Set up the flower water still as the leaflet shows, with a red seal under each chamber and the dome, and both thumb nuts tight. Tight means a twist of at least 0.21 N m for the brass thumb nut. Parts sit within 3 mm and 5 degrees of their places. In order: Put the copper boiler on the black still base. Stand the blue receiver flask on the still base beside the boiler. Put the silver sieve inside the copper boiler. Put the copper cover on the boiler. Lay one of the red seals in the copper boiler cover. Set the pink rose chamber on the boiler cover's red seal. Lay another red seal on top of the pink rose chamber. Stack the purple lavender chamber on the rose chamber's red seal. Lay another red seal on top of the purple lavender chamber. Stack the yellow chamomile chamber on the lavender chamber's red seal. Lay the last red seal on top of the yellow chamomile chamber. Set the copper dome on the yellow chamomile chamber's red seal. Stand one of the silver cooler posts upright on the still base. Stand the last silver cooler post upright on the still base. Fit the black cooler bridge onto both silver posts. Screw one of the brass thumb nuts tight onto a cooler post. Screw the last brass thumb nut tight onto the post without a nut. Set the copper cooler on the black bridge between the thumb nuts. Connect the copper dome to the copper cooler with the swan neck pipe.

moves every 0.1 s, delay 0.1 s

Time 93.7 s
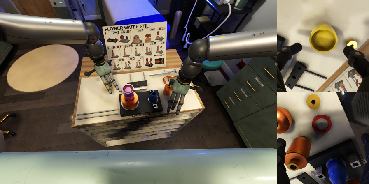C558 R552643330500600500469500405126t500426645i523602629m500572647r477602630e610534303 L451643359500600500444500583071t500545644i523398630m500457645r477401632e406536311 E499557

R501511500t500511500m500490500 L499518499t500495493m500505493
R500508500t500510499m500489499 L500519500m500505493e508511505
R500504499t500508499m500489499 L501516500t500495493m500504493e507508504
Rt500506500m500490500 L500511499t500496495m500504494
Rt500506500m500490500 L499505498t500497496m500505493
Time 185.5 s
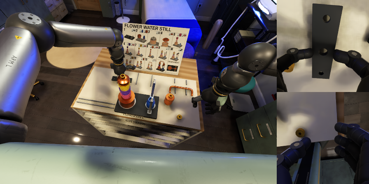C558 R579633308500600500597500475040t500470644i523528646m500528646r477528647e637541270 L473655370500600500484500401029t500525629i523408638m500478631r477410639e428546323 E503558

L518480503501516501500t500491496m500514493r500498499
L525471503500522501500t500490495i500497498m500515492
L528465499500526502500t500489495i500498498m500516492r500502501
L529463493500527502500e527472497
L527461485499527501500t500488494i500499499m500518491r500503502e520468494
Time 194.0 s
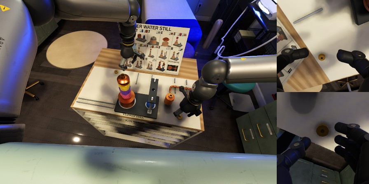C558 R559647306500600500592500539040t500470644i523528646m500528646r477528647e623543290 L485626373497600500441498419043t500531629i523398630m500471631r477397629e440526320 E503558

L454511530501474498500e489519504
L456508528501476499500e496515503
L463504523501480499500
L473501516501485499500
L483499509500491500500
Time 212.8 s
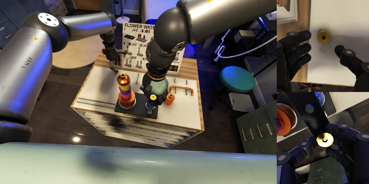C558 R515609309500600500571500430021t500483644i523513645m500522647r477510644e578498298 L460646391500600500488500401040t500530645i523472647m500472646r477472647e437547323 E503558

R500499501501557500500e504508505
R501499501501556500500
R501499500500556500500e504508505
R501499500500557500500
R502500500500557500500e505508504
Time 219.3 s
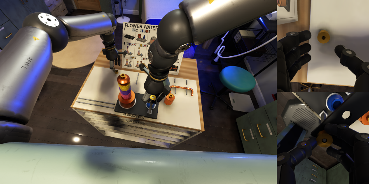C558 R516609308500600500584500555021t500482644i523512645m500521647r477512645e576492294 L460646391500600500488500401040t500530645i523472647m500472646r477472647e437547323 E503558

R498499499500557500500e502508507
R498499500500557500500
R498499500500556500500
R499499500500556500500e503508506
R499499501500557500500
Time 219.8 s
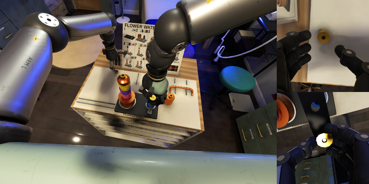C558 R515610308500600500589500454021t500482644i523512645m500521647r477512645e578497297 L460646391500600500488500401040t500530645i523472647m500472646r477472647e437547323 E503558

R499499501501557500500
R500499501501556500500e504508505
R501499501500556500500
R500499500500556501500e504508504
R501499500500557500500
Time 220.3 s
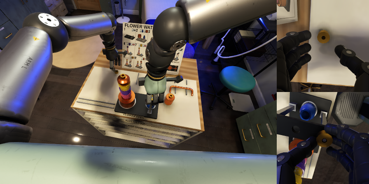C558 R514610310500600500502500400021t500482644i523512645m500521647r477512645e579501300 L460647391500600500488500401040t500530645i523472647m500472646r477472647e437547323 E503558

R502499500500556500500
R502499500501556500500e505508504
R502499500501556500500
R502499499500556500500
R502499499500556500500e504508503
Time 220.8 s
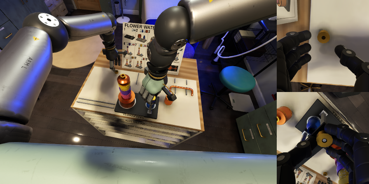C558 R515610310500600500409500458021t500482644i523512645m500521647r477512645e583506303 L460646391500600500488500401040t500530645i523472647m500472646r477472647e437547323 E503558

R503499498500556500500
R502499497500556500500i500499500m500487496r500499500e504507503
R502499497500557500500
R501499498500556500500t500506499m500491498e502506503
R501499497500556500500t500502500m500497500r500501500
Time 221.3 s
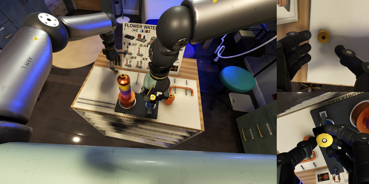C558 R517610310500600500419500558021t500482644i523511645m500521647r477511645e585510304 L460646391500600500488500401040t500530645i523472647m500472646r477472647e437547323 E503558

R501499497500552500500t500499500i500501500m500501500
R500499497500531500500r500502500
Rt500499499i500502500m500501499r500502500
Rt500499499i500502500r500502500
Rt500497500i500504500m500503500r500504500
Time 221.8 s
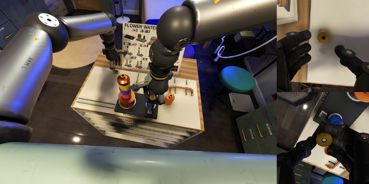C558 R517610309500600500456500590025t500480644i523513645m500523647r477513645e586512305 L460647391500600500488500401040t500530645i523472647m500472646r477472647e437547323 E503558

Rt500492500i500511501m500507500r500510501
Rt500492501i500511501m500506500r500511501
Ri500510502m500503500
Rm500499500r500506501
Rm500498500
R500500499500501500500
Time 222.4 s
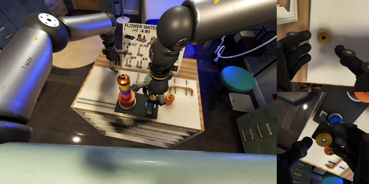C558 R517610309500600500456500590038t500473645i523525647m500528647r477525646e586512305 L460647391500600500488500401040t500530645i523472647m500472646r477472647e437547323 E503558

R499500499500493500500i500501500
R498500500500470500500e496495499
R498499501500451500500
R498499500500445500500
R499499500501444500500e496493497
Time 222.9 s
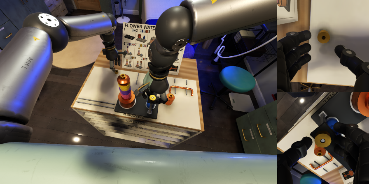C558 R516610310500600500425500566037t500472645i523526647m500527647r477526646e585510304 L460647391500600500488500401040t500530645i523472647m500472646r477472647e437547323 E503558

R500499500501444500500
R499499499500443500500
R499499498500443500500e495493497
R499499498500443500500
R498499498500443500500
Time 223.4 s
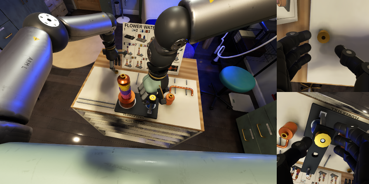C558 R515610310500600500406500466037t500472645i523526647m500527647r477526646e583506303 L460647391500600500488500401040t500530645i523472647m500472646r477472647e437547323 E503558

R498499498500444500500e494492496
R499499498500444500500
R500499497500444500500
R501499497500444500500e496493496
R500499497500443500500
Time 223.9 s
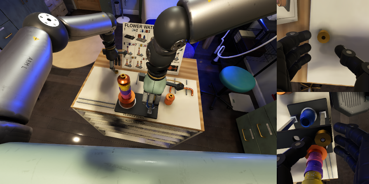C558 R515610309500600500484500401037t500472645i523526647m500527647r477526646e581502301 L460646391500600500488500401040t500530645i523472647m500472646r477472647e437547323 E503558

R500499497501443500500
R501500497500443500500e496493496
R501499498500444500500
R501499499500443500500
R502500498500444500500e497493495
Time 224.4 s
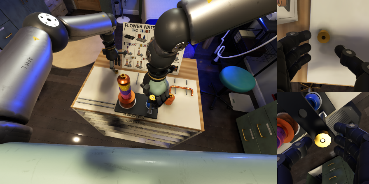C558 R515610309500600500585500447037t500472645i523526647m500527647r477526646e578497298 L460646391500600500488500401040t500530645i523472647m500472646r477472647e437547323 E503558

R502500498500443500500
R501499498500443500500
R501499499500443500500e496493496
R502500499500444500500
R502499499500444500500t500503500i500496500m500497500r500498500
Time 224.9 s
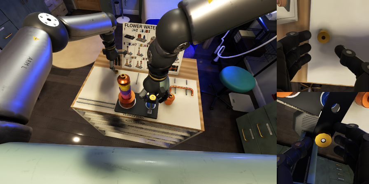C558 R516610309500600500592500539037t500472645i523526647m500527647r477526646e576493295 L460646391500600500488500401040t500530645i523472647m500472646r477472647e437547323 E503558

R501499500500444500500t500506500i500493500m500493500r500494500e495493494
R501499500500443500500t500509500i500490500m500490500r500491500
R501499500500444500500t500505500i500494500m500494500r500495500
R501499499500452500500t500505500i500494500m500494500r500495500e495495497
R501500499500475500500t500501499i500499499m500498499r500499500
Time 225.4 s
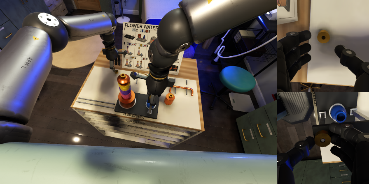C558 R517609309500600500502500600024t500478645i523518647m500520647r477519646e573489291 L460646391500600500488500401040t500530645i523472647m500472646r477472647e437547324 E503558

Rt500506498i500497499m500495498r500498499
R500500498500501500500t500509497i500496498m500494498r500497499
R500499498500511500500t500505499i500498500m500496499r500499500
R500499497500532500500t500505499i500499500m500495499r500499500
R500499497500549501500i500499500m500494498e505507505
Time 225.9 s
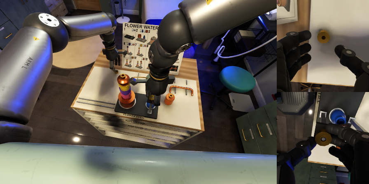C558 R517610309501600500495500600021t500481644i523514646m500520647r477516646e573489291 L460647391500600500488500401040t500530645i523472647m500472646r477472647e437547323 E503558

R499500497500555501500m500493498r500499499
R498500497500556500500t500506498i500498499m500492498r500498499
R498499498500556500500t500508497i500497499r500497499e502508507
R498499499500557500500t500509497m500491498
R497499499500556500500t500510496i500497499m500491497
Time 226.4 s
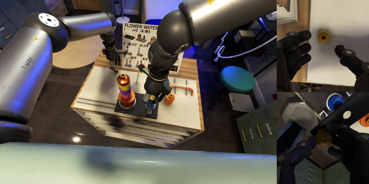C558 R516610308500600500581500559020t500481644i523514646m500519647r477515645e576492294 L460647391500600500488500401040t500530645i523472647m500472646r477472647e437547324 E503558

R497499499500556500500t500511496i500496499m500489497r500498500e501508506
R498500500500557500500
R499500501500557500500r500498500
R499500501500556500500m500488496e503509506
R500500501500556500500
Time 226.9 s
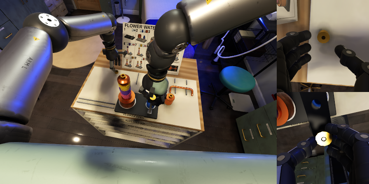C558 R515610308500600500591500458019t500482644i523513646m500520647r477512645e578497298 L460647391500600500488500401040t500530645i523472647m500472646r477472647e437547324 E503558

R500500500500556500500
R500499501501556500500e503508505
R500499501501556500500
R500499500500556500500e503508505
R502499500500557500500
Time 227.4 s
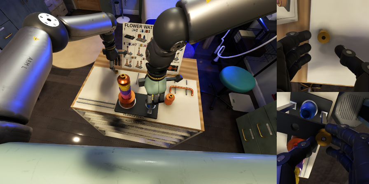C558 R514610310500600500509500400019t500482644i523513646m500519647r477512645e580501300 L460646391500600500488500401040t500530645i523472647m500472646r477472647e437547323 E503558

R502500500500556500500
R503500500500556500500e505508504
R503499500500556500500
R503500499500556500500
R502500498500556500500e504508503
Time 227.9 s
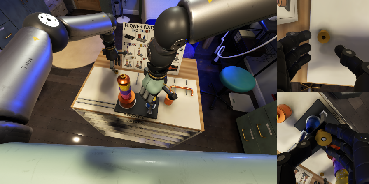C558 R515610310500600500417500444019t500482644i523513646m500519647r477512645e582506302 L460647391500600500488500401040t500530645i523472647m500472646r477472647e437547323 E503558

R502499498500556500500
R502499497500556500500
R502500497500556500500e503507503
R501500497500557500500t500506498i500498499m500492498
R500499496500556499500t500501500i500499500m500499500
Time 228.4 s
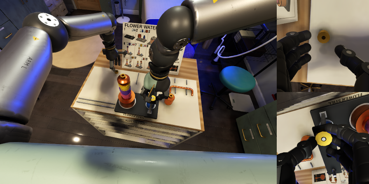C558 R517610310500600500411500545019t500482644i523513646m500519647r477512645e585509304 L460646391500600500488500401040t500530645i523472647m500472646r477472647e437547323 E503558

R500499497500547500500t500499500i500501500m500501500r500501500e500505502
R500500498500526500500
Rt500499500i500502500m500501500r500502500
Rm500501500r500502500
Rt500496500i500505500m500504500r500505500
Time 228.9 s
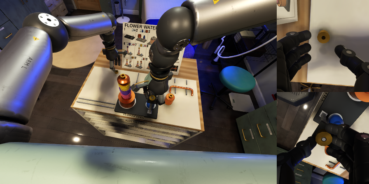C558 R517610309500600500456500590023t500480645i523514646m500522647r477513645e585511305 L460646391500600500488500401040t500530645i523472647m500472646r477472647e437547323 E503558

Rt500491500i500513500m500508499r500511501
Rt500490500i500513500m500506499r500511501
Rt500494500i500509500m500503499r500509501
Ri500503501m500499500r500505501
Rm500499500
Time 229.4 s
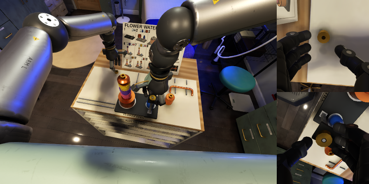C558 R517610309500600500456500590038t500472645i523526646m500528646r477523646e585511305 L460646391500600500488500401040t500530645i523472647m500472646r477472647e437547323 E503558

R500499499501501500500
Rr500501500
R500499499500502500500
R499499499500491500500
R498499500500468500500
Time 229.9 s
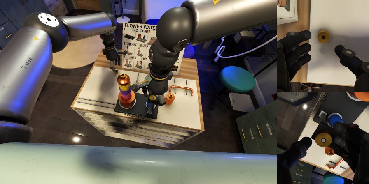C558 R517610310500600500458500591037t500472645i523527647m500527647r477526646e585511305 L460646391500600500488500401040t500530645i523472647m500472646r477472647e437547323 E503558

R498500501500450500500
R498500500500444500500e496493498
R499499499500443500500
R499499499500444500500
R499500498500444500500e495493497
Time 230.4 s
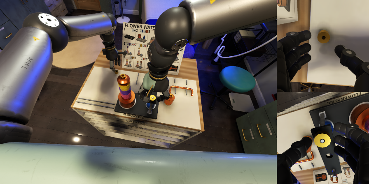C558 R516610310500600500404500528037t500472645i523526647m500527647r477526646e584509304 L460647391500600500488500401040t500530645i523472647m500472646r477472647e437547323 E503558

R499499499500443500500
R499499499500443500500
R499499498500443500500e495493497
R499499498500444500500
R499499498501443500500
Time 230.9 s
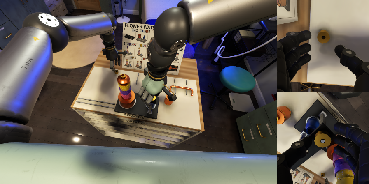C558 R515610310500600500429500430037t500472645i523526647m500527647r477526646e582505302 L460647391500600500488500401040t500530645i523472647m500472646r477472647e437547323 E503558

R499499498501443500500e496493496
R500499497500443500500
R500500497500444500500e496492496
R501500497500444500500
R501499497500443500500
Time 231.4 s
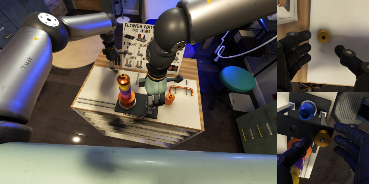C558 R515610309500600500527500404037t500472645i523526647m500527647r477526646e579500300 L460646391500600500488500401040t500530645i523472647m500472646r477472647e437547323 E503558

R501499498500444500500e497493495
R501499499500443500500
R501499498500443500500
R502499498500443500500e496493496
R502500499500444500500
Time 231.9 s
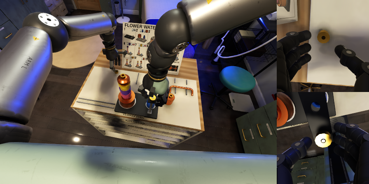C558 R515610309500600500598500478037t500472645i523526647m500527647r477526646e578496297 L460646391500600500488500401040t500530645i523472647m500472646r477472647e437547323 E503558

R502500499500443500500
R501499499500443500500e496493494
R501499499500443500500t500503500i500496500m500497500r500497500
R501499499500444500500t500506500i500493500m500494500r500494500
R502499500500443500500t500510500i500490500m500490500r500491500e495493495
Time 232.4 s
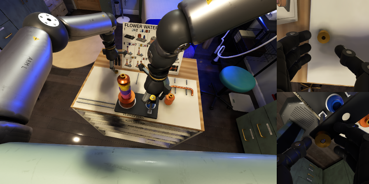C558 R516610309500600500567500575037t500472645i523526647m500527647r477526646e575492294 L460646391500600500488500401040t500530645i523472647m500472646r477472647e437547323 E503558

R501499501500443500500t500511500i500493500m500489500r500489500
R500499500500454500500t500505500i500494500m500495500r500495500
R500499499500477500500t500499500i500495500m500501500r500495500
R501499498500495500500t500507497i500496498m500495498r500498499
R501500497t500517493i500493497m500489496r500494497
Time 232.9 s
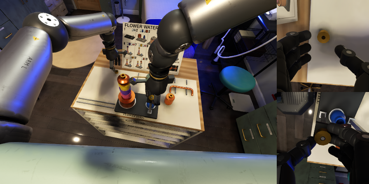C558 R517610309501600500488500599023t500479645i523515647m500520647r477515646e573489292 L460646391500600500488500401040t500530645i523472647m500472646r477472647e437547324 E503558

R501500497500502501500t500524489i500490495m500485495r500490496
R500499498500502501500t500517493i500493497m500488496r500494498
R500499498500512500500t500513495m500487496e498500501
R499499497500534500500
R498500496500550500500
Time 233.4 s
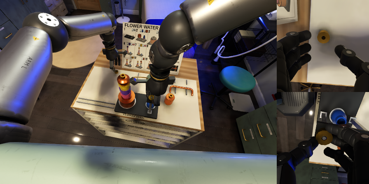C558 R517610309500600500504500600017t500484644i523513646m500519647r477508643e574490292 L460646391500600500488500401040t500530645i523472647m500472646r477472647e437547323 E503558

R497500497500555500500t500514494i500492497m500486495
R497500498500555500500t500516493i500491497m500485495r500499500e501507507
R498500499500557500500t500518491i500490496m500483494r500498499
R498499499500557500500t500519491i500489496r500497499
R498499499500557500500e503509506
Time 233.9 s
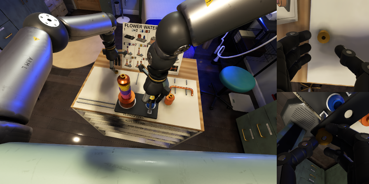C558 R516610308500600500583500556017t500484644i523513645m500519647r477507643e575493295 L460647391500600500488500401040t500530645i523472647m500472646r477472647e437547324 E503558

R498499500500556500500
R498499501500556500500
R499499501500556501500e504508506
R500499501500556501500
R500499502500557500500
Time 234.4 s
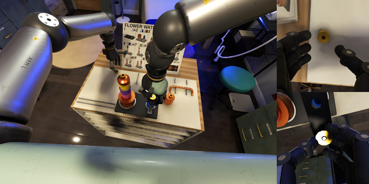C558 R515610309500600500584500446017t500485644i523513645m500519647r477505642e578498299 L460647391500600500488500401040t500530645i523472647m500472646r477472647e437547323 E503558

R500499502500556500500e503509505
R501499502501556500500
R502500501501557500500
R502500501500557500500t500516492i500491496r500501500e505509505
R502500501500557500500t500511495i500493497m500486495r500504501
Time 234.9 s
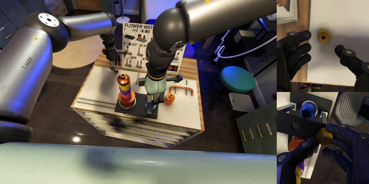C558 R515610310500600500506500400017t500485644i523513645m500519647r477505642e580502301 L460646391500600500488500401040t500530645i523472647m500472646r477472647e437547324 E503558

R502500500501556500500
R503499500501556500500t500513495i500493498m500485495r500502501e505508503
R504500499500557500500i500494498
R504499498500557500500t500515494i500494498m500483495r500499500e505507503
R504499497500556500500t500518492i500494498m500481493r500497499e504507503
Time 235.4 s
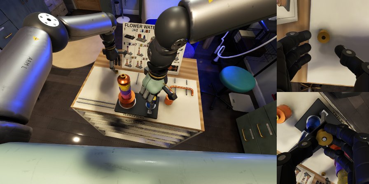C558 R516610311500600500416500446018t500484644i523511645m500520647r477508644e583506302 L460646391500600500488500401040t500530645i523472647m500472646r477472647e437547323 E503558

R503500496500557500500t500519491i500494497m500479492e504508503
R502500497500550500500t500520491i500495498m500476491r500496499e503507503
R501500499500536500500i500499500m500473490
R500500498500524500500
R499500498500520499500i500503502
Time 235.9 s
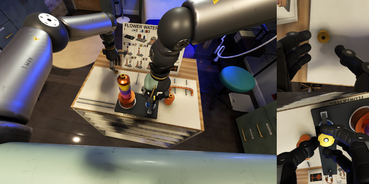C558 R517610310500600500406500533019t500486643i523505643m500523647r477504643e585509304 L460647391500600500488500401040t500530645i523472647m500472646r477472647e437548324 E503558

R500499499500496500500
Ri500505502m500475491
Ri500504501m500472489
hold
hold
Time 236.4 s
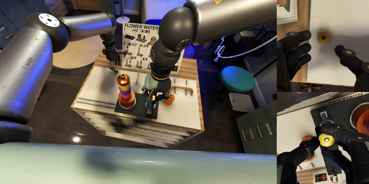C558 R517610310499600500407499536019t500487643i523505644m500524648r477503642e586510304 L460647391500600500488500401040t500530645i523472647m500472646r477472647e437548324 E503558

R499500499500497500500t500512495i500502501m500481494
R499500499500493500500t500504499i500501500m500494499 L500500498
R500500500t500499500m500500501 L500506498
R501500500m500501500r500501500 L500514498e508518499
R501500500t500499500i500501500r500502500 L500519498
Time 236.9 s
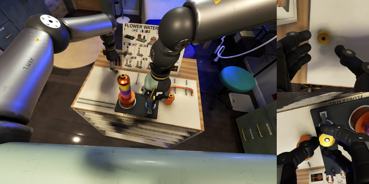C558 R517610310499600500405499530022t500486644i523506643m500526648r477503642e586510304 L460649391500600500488500401040t500530645i523472647m500472646r477472647e437548324 E503558

R501500501t500499499i500502500m500500499 L501520498t500499500i500502500m500501500r500502500
Rt500497500i500505501m500503500r500504501 L501515499t500495500i500505500m500505500r500505500
R501498501t500491500i500514502m500506499r500512502 L500511499t500492500i500509500m500508500r500508500
R501492500t500487501i500518503m500509499r500518503 L500506498t500489500i500511500m500511500r500511500
R500485500500499500500t500488501i500526502m500508498r500518503e500489494 L501503498t500498500i500501500m500501500r500501500
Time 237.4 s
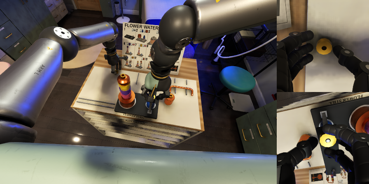C558 R517609311499600500405499531032t500481644i523512644m500530647r477511644e586510304 L460657391500600500488500401030t500525645i523478647m500477646r477477647e441556324 E503558

R501485499500496500500i500523501m500503499r500513502e501490494 Lt500494498i500502499m500501499r500502499
R503489499500492499500i500508501m500498500r500508502e502494496 Lt500489496i500503498m500504498r500503498
R508492499500484500500i500498501m500496501r500504501e507496494 Lt500485494i500506497m500507497r500507497
R514494500500477500500t500495500i500497500m500499500r500506500 Lt500488495m500508498
R517496500500473500500t500492500i500503500m500504500r500508500 Lt500489496i500506499m500512497r500506499
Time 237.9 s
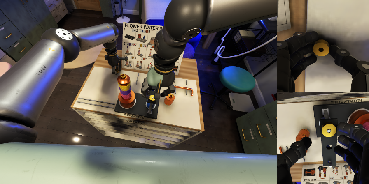C558 R521603311499600500400499507044t500471645i523530647m500533647r477528647e590505299 L460658391500600500488500401022t500517642i523485644m500477646r477485644e441557323 E503558

R518497500501472500500t500489500i500508500m500509500r500511500 Lt500491497m500514496
R519498501501472500500t500490500i500509500m500509500r500510500 Lm500515496
R519499501500471499500m500505500e514498491 L499498497i500502500m500516496r500502500
R517500501500471499500m500501500e512498492 L500493497
R517501500500471500500m500499500e512500492 L501486497t500491497i500501500m500516495
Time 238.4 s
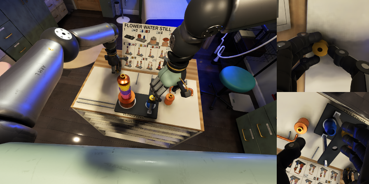C558 R531603312500600500411500455064t500459645i523539646m500541647r477539647e598504294 L460657391500600500488500401022t500516643i523489644m500477647r477489644e440556323 E503558

R517501500500471500500 L509480495500501500500t500490497i500501500m500517495r500501500
R517502499500471500500 L518476492501503500500
R517502499501472500500 L528472486501505500500i500501500r500501500
R517503500501472500500 L534467480501506499500
R516504501500471499500e509502495 L537463475501507499500
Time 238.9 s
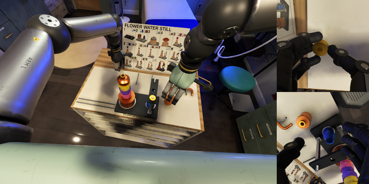C558 R540604313499600500447500415064t500459645i523540646m500540647r477540647e606506289 L472644386501600501481502402022t500516643i523491644m500477647r477490644e437546323 E503558

R516505501500471499500e508501494 L536461471501508499500
R515506501501471500500e509503494 L533461468501509499500t500489497i500501500m500518495r500501500
R515507501500471500500 L530461465501510499500
R515507501500472500500 L528462464501510499500e499471494
R515507501501472500500 L528464463501510499500i500502500m500520494r500502500e504466492
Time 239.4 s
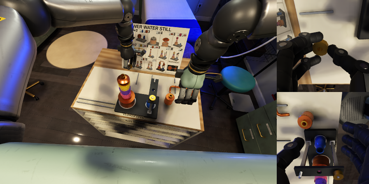C558 R549608314499600500498500400064t500459645i523540646m500540647r477540647e612507286 L490623369503600504464505407021t500516644i523491644m500477648r477491644e433530321 E503558

R516507501501471499500 L529465461501509499500e506469492
R516508502500471499500 L530466459501509499500t500488495m500520493
R514509503500471500500 L532468460501510499500e512476492
R513510504500471500500 L534471462501510500500e520473490
R514511504501471500500e509512499 L536476464501508500500e524478491
